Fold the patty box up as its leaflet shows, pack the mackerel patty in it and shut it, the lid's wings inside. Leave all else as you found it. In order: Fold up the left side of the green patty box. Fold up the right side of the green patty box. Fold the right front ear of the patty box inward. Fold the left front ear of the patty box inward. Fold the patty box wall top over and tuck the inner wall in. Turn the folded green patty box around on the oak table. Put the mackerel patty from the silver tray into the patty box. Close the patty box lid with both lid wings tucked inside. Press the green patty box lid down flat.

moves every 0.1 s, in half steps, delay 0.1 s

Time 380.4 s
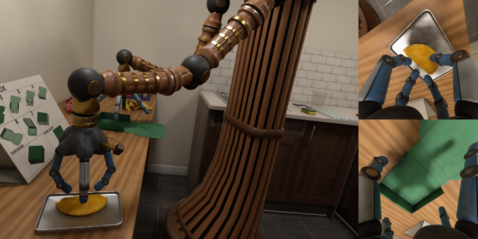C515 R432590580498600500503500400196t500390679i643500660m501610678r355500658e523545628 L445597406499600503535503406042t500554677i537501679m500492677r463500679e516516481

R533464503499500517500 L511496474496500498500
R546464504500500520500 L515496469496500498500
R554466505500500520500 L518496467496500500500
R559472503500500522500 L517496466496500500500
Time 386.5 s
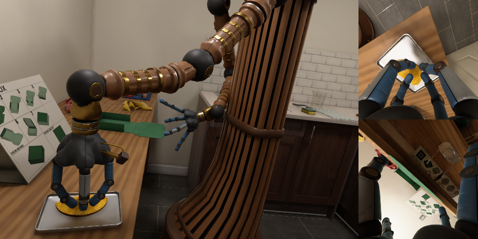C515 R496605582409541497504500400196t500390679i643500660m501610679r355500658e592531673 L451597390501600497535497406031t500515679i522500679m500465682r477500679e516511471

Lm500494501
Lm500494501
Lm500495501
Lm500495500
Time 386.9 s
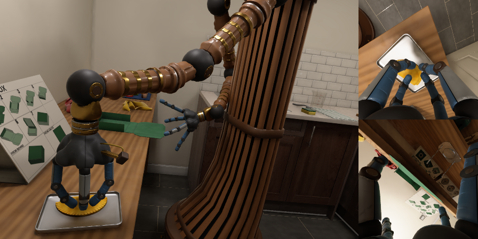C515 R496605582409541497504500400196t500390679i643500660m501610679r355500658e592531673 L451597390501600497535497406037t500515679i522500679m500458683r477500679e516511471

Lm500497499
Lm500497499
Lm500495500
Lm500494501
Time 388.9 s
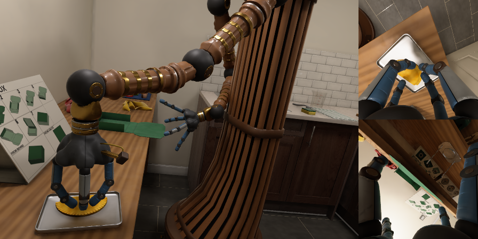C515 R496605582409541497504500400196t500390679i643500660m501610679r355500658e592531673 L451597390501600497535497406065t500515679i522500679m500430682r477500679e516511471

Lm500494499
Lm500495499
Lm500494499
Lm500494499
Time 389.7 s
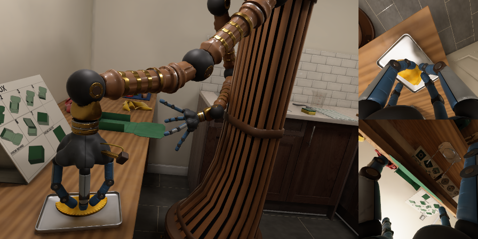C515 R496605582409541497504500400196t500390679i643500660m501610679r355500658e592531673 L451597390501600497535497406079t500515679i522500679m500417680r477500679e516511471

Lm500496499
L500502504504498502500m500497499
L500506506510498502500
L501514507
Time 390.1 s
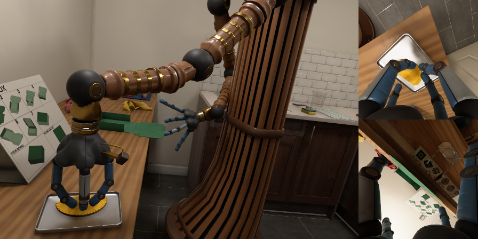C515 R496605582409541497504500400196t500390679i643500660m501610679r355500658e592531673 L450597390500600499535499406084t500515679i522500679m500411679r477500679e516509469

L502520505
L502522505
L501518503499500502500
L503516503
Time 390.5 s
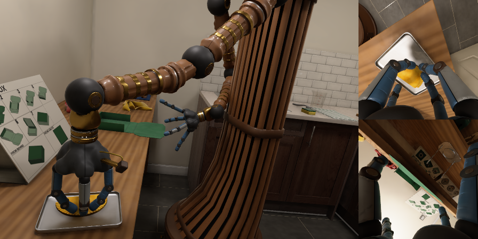C515 R496605582409541497504500400196t500390679i643500660m501610679r355500658e592531673 L450602390500600502535502406085t500515679i522500679m500410679r477500679e516508467

L503512503
L501508503
R501500503 L502508505
L501504503
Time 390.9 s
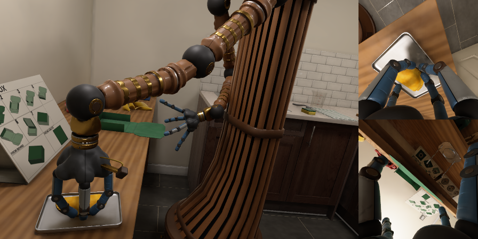C515 R496605582409541497504500400196t500390679i643500660m501610679r355500658e592531673 L450605391500600502535502407085t500515679i522500679m500410679r477500679e516508466

L501502503r501500500
Li500500499
Li501500500
hold
Li502500500
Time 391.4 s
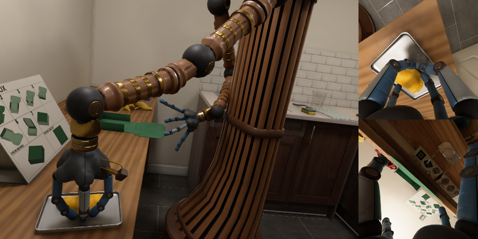C515 R496605582409541497504500400196t500390679i643500660m501610679r355500658e592531673 L450606390499600502535502407085t500515679i523500679m500410679r478501679e516507466

Li501499500
hold
Li499499500m500506501
Li499500500
Li498500500m500506500
Li498500500m500506500
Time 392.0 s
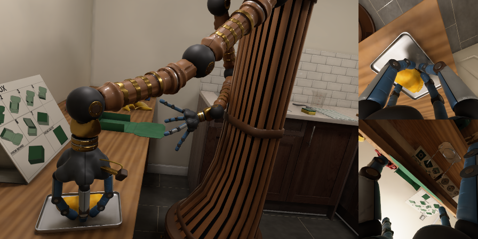C515 R496605582409541497504500400196t500390679i643500660m501610679r355500658e592531673 L450606390499600502535502406080t500515679i523500679m500415680r478501679e516508466

Li498500500m500506500
Lm500506500
Lm500506500
Li500499500m500506500
Li501499500m500506500
Li502499500
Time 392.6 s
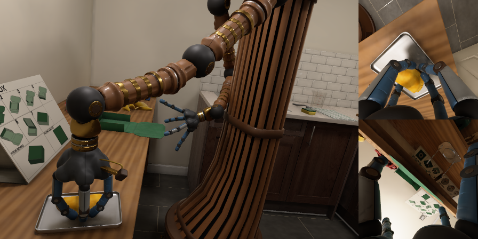C515 R496605582409541497503500400196t500390679i643500660m501610679r355500658e592531673 L450606391499600502535502406073t500515679i522500679m500422679r478501679e516508466

Li502498500
Li502498500
Lt500500501i502497500
Lt500499500
hold
Lt500501500i498501500
hold
hold
Li498500500
hold
Li499498500
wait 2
Li502499500m500506500
Li503498500
Lt500500501
Li503497501
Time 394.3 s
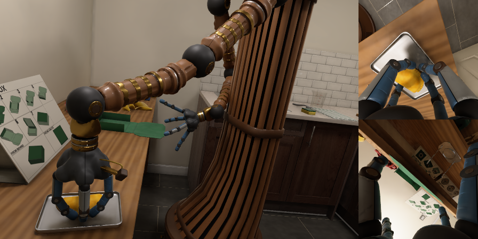C515 R496605582409541497504500400196t500390679i643500660m501610679r355500658e592531673 L450606391499600502535502406072t500515679i523500678m500423679r478501679e516508466

Li501497501
Li499497500
Lt500501500i498498500
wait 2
Lt500501500i499500500
L503498503
hold
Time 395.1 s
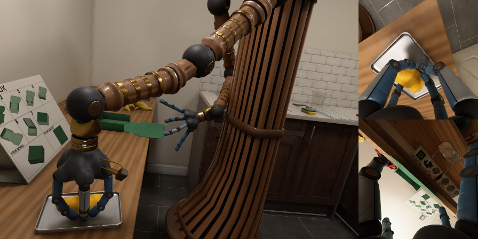C515 R496605582409541497504500400196t500390679i643500660m501610679r355500658e592531673 L450606391500600502535502407072t500515679i522500679m499423679r478502679e516508466

hold
L501498503i500499500m501513500
Li501498500m501512500
Li501497500
Li501495501m500510500
Li501494501r500497500
Li501493501
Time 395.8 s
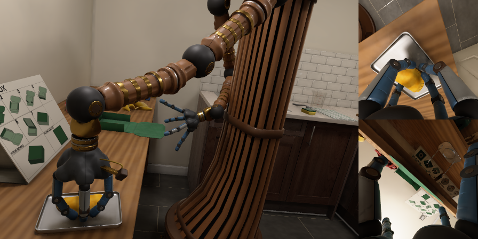C515 R496605582409541497503500400196t500390679i643500660m501610679r355500658e592531673 L450606391500600502535502406071t500515679i522501679m500424680r478502679e516508466

Li501493500
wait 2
L503496503
L503494503
L502490505
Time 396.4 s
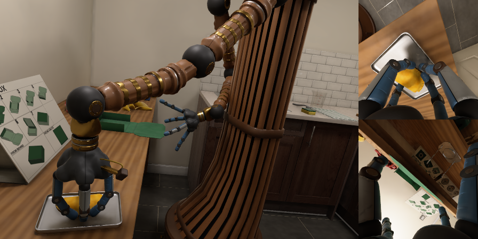C515 R496605582409541497504500400196t500390679i643500660m501610679r355500658e592531673 L451606391500600502535502406071t500515679i523500679m499424680r478502679e516508466

L500488504
L501486503
L501484503
L501486503
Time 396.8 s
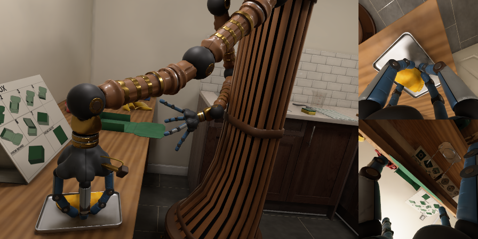C515 R496605582409541497504500400196t500390679i643500660m501610679r355500658e592531673 L451604391500600502535502407071t500515679i524499680m499424680r478502679e517509468

L501486503
hold
hold
hold
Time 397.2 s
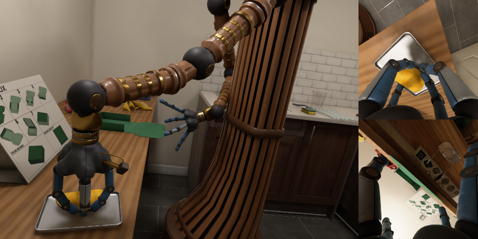C515 R496605582409541497504500400196t500390679i643500660m501610679r355500658e592531673 L451602391499600501535502406071t500515679i524499680m499424680r478502679e517510468

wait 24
L501492503
L501486503
L501484507
L502484512
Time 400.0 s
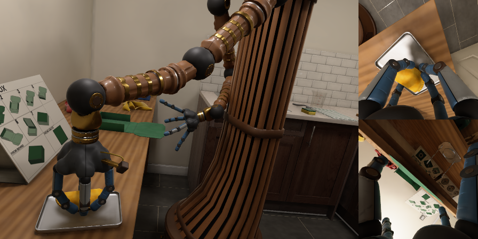C515 R496605582409541497504500400196t500390679i643500660m501610679r355500658e592531673 L450601391499600501535502407071t500515679i524499680m499424680r478502679e516510469

L499484517
L499484523
L498486532500502500500e495512526
L496486542
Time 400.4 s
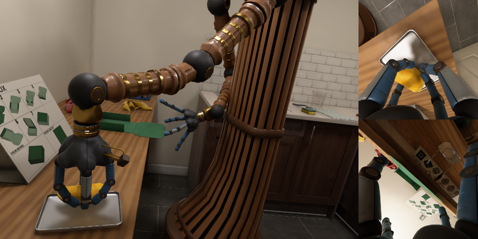C515 R496605582409541497503500400196t500390679i643500660m501610679r355500658e592531673 L450598394499600501535501407071t500515679i524499680m499424680r478502679e517513472

L494488552500504500500
L492490560
L489494567501504498500
L489496573
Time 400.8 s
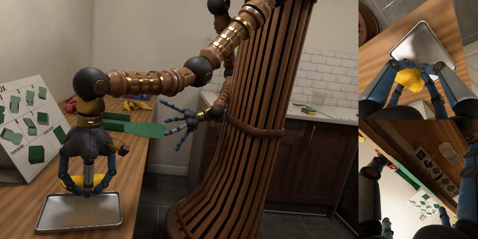C515 R496605582409541497503500400196t500390679i643500660m501610679r355500658e592531673 L448596404499600501533501406071t500515679i525499680m499424680r478502679e518518482

L490496580502504501500
L490494585502504501500
L491494588500504500500
L490496587500504500500
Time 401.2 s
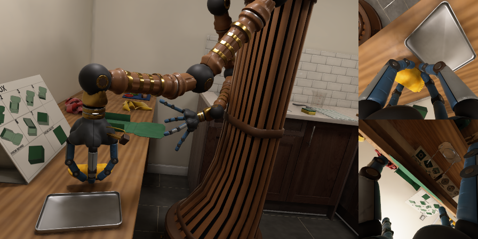C515 R496605582409541497503500400196t500390679i643500660m501610679r355500658e592531673 L445595424499600501530501405071t500515679i525499680m499424680r478502679e523527495

L490496585503504499500e510516543
L489494584503506499500
L488496586
L490496587502504501500
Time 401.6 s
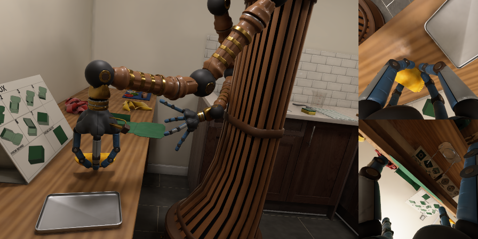C515 R496605582409541497503500400196t500390679i643500660m501610679r355500658e592531673 L443595442500600501527501404071t500515679i525499680m499424680r478502679e527531505

L490494587502504501500
L490492585501504498500
L489492584501506498500
L489494584
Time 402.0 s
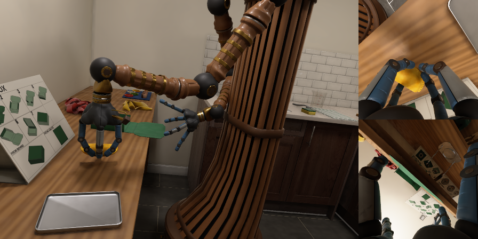C515 R496605582409541497503500400196t500390679i643500660m501610679r355500658e592531673 L440594459500600501525501403071t500515679i525499680m499424680r478502679e530534510

L490496585502504501500
L489496584502504501500
L489494584502506501500e502502531
L489494584
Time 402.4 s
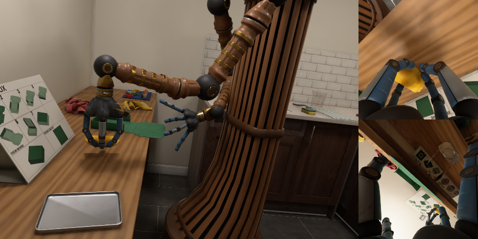C515 R496605582409541497503500400196t500390679i643500660m501610679r355500658e592531673 L437593480500600501521501402071t500515679i525499680m499424680r478502679e534536518

L489494584502504501500
L490496580501504498500
L490496580501504498500
L489496582502506501500
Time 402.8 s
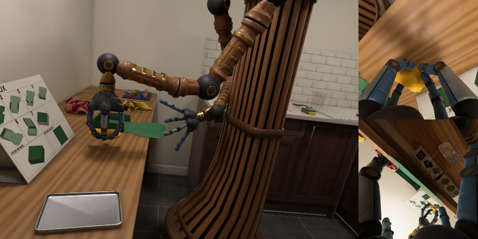C515 R496605583409541497503500400196t500390679i643500660m501610679r355500658e592531673 L434593498500600500518500402071t500515679i525499680m499424680r478502679e534536523

L489494582
L489494584500504500500
L489494584500506500500
L487492582
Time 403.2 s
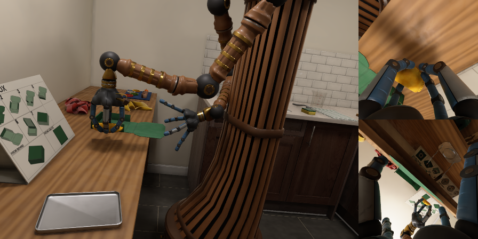C515 R496605583409541497503500400196t500390679i643500660m501610679r355500658e592531673 L431592516500600500514500401071t500515679i525499680m499424680r478502679e534535528

L489492582502504501500
L490494585502504501500
L491494583502504501500e486488533
L490494580502506501500
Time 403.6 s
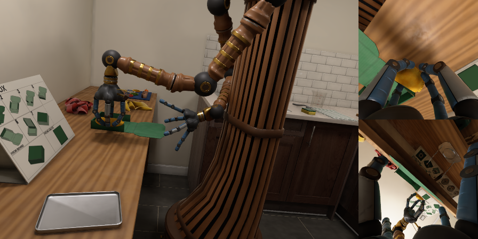C515 R496605583409541497503500400196t500390679i643500660m501610679r355500658e592531673 L429591535500600500511500401071t500515679i525499680m499424680r478502679e531534534

L492498581
L491498579500504500500
L490496576500504500500
L491498572502504501500
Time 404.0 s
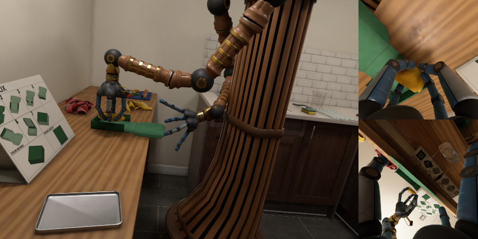C515 R496605583409541497503500400196t500390679i643500660m501610679r355500658e592531673 L426591550500600500508500400071t500515679i525499680m499424680r478502679e529531539

L491498568502504501500
L492498560502504501500
L492496549
L496500540502502501500
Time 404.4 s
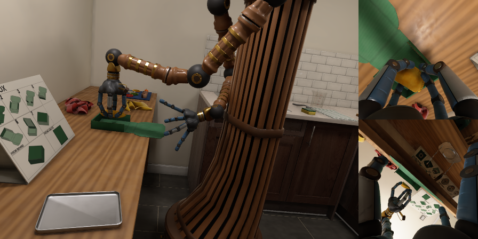C515 R495605583409541497503500400196t500390679i643500660m501610679r355500658e592531673 L423591567500600500505500400071t500515679i525499680m499424680r478502679e524527545

L498498532
L500498526502502501500
L501500518
L502500510
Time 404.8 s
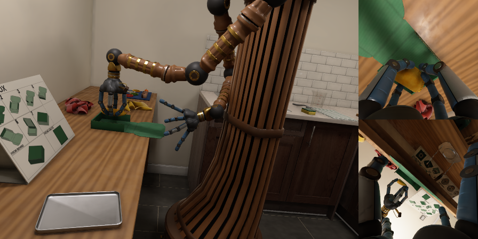C515 R495605583409541497503500400196t500390679i643500660m501610679r355500658e592531672 L423591573500600500504500400071t500515679i525499680m499424680r478502679e523526547

hold
hold
hold
hold
hold
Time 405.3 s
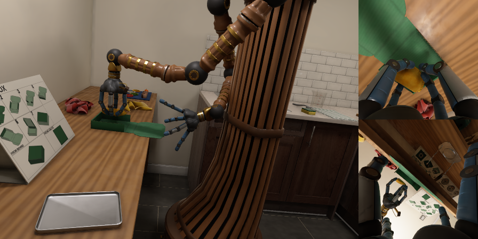C515 R495605583409541497504500400196t500390679i643500660m501610679r355500658e592531673 L422592575500600501504501400071t500515679i525499680m499424680r478502679e523525547

L503498497
L504498495
hold
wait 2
L503504499
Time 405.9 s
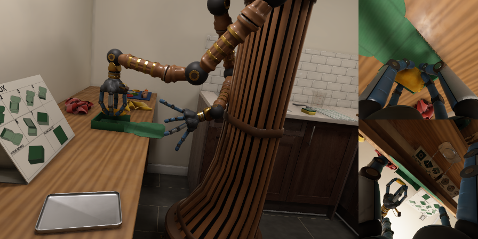C515 R496605583409541497504500400196t500390679i643500660m501610679r355500658e592531673 L423592574500600501504501400071t500515679i525499680m499424680r478502679e523526547

L503512499
L503518499
L503522499
L504524500
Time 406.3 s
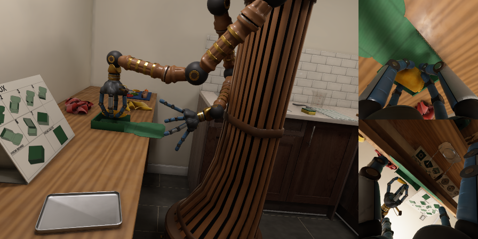C515 R496605583409541497504500400196t500390679i643500660m501610679r355500658e592531673 L423594574500600501504501400071t500515679i525499680m499424680r478502679e523526547

L504524500
L502522501
L504522500e500500506
L503518499
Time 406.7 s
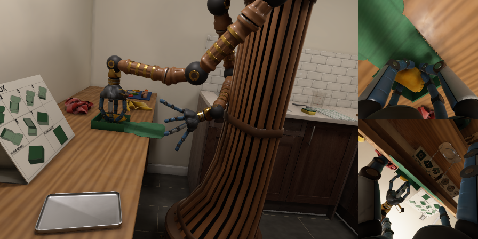C515 R496605583409541497504500400196t500390679i643500660m501610679r355500658e592531673 L423600575501600501504501400071t500515679i525499680m499424680r478502679e523526547

L502512501
L501504498
hold
hold
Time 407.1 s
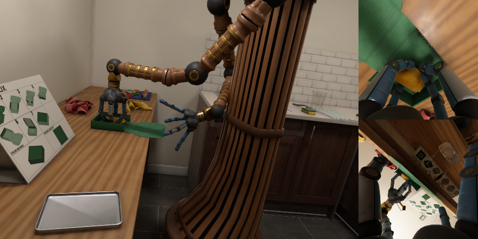C515 R496605583409541497503500400196t500390679i643500660m501610679r355500658e592531673 L423604575500600501504501400071t500515679i525499680m499424680r478502679e523526548

hold
L502498501
L502502501
L502504501
L503504499
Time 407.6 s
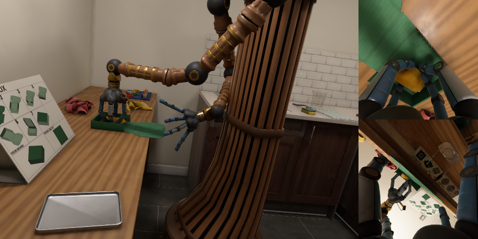C515 R496605583409541497504500400196t500390679i643500660m501610679r355500658e592531673 L423604575500600501504501400071t500515679i525499680m499424680r478502679e523526548

L503502499
L503502499
L503502499
L503502499
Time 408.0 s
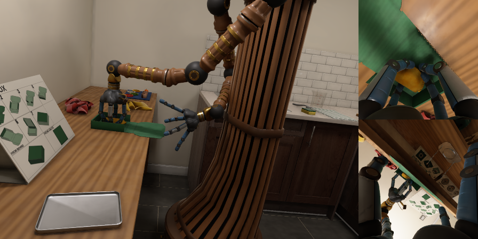C515 R495605583409541497504500400196t500390679i643500660m501610679r355500658e592531673 L423605575500600501504501400071t500515679i525499680m499424680r478502679e523525548

L503504499
L503498499
L503496499
hold
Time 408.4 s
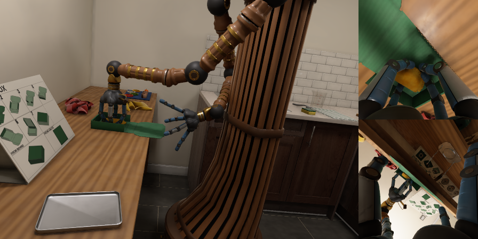C515 R496605583409541497504500400196t500390679i643500660m501610679r355500658e592531673 L423606575500600501504501400071t500515679i525499680m499424680r478502679e523525548

hold
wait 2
Li503500500m500492500r495500500
Li505500500m500488499
Li506500500m500487499r495500500
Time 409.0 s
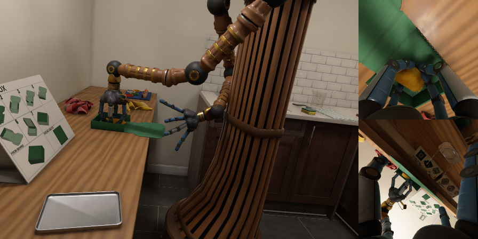C515 R496605583409541497504500400196t500390679i643500660m501610679r355500658e592531673 L423606575500600501504501400074t500515679i526498680m499422680r476501679e523525548

Li504501500m500493499r495500500
Li501501500m501500500r497499500
hold
Li499501499m501503500
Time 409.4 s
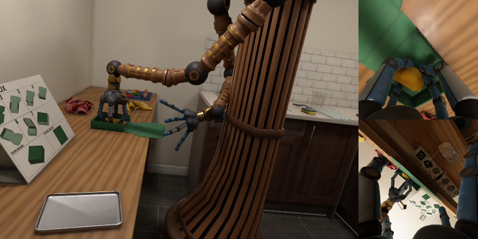C515 R496605583409541497504500400196t500390679i643500660m501610679r355500658e592531673 L423606575500600501504501400082t500515679i530499680m500413679r471501679e523525548

hold
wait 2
R505502498 L503482499
R508506497 L505464498
R510512496499500502500e487506499 L513456499498504499500
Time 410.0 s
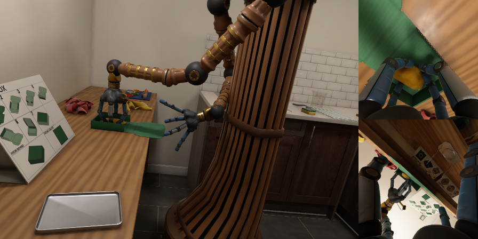C515 R496606583409541497504500400196t500390679i643500660m501610679r355500658e592531672 L423603575500600501504501400080t500515679i529500679m500415679r471501679e523526547

R513516495 L523456501500508496500
R510518496501500503500e482510497 L540462502502514490500
R506518496 L558470502504518486500
R502520496 L568480503504520484500
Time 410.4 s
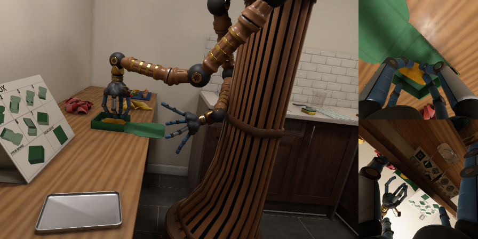C515 R498610582408539497504500400196t500390679i643500660m501610679r355500658e589532672 L430594575504600501496502400080t500515679i529500679m500415679r471501679e526528547

R501522498 L569488505504522484500
R500520500 L565496506506522485500
R501520503 L559500505507520483500
R499516502 L552506505508520482500
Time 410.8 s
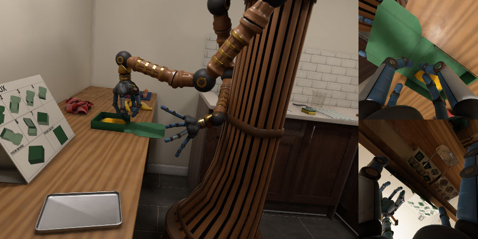C515 R497615582408539497504500400196t500390679i643500660m501610679r355500658e586534670 L445592577516599504478508403080t500515679i529500679m500415679r471501679e533533544

R499510502 L547508507509522484500
R496506500 L546510509509522484500
R494502500 L544512508509520484500
R494500500 L538510503507516488500
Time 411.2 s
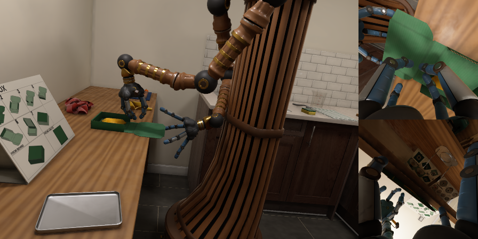C515 R496617582408539497504500400196t500390679i643500660m501610679r355500658e586535670 L454594579527596506466516407080t500515679i529500679m500415679r471501679e535534544

R491502501 L528508501506514492500
R491502501 L523506501506512492500e494500478
R489500500 L529512499506512492500e492504462
R484500497 L541524491506512490500
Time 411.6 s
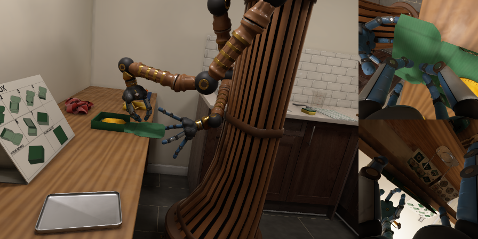C515 R494617583408539497504500400196t500390679i643500660m501610679r355500658e585535669 L461596580534594507457522412080t500515679i529500679m500415679r471501679e535534541

R479500498 L547532487506512490500e515512474
R483500499 L538528486506508492500
R489498500 L525518487504506495500
R496498498 L514508493503502497500
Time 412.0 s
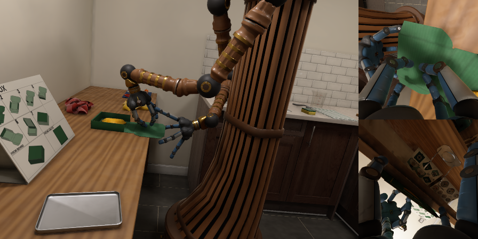C515 R490617582408539497504500400196t500390679i643500660m501610679r355500658e584536668 L469603577541591508452529417080t500515679i529500679m500415679r471501679e538537535

hold
hold
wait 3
R503498497
hold
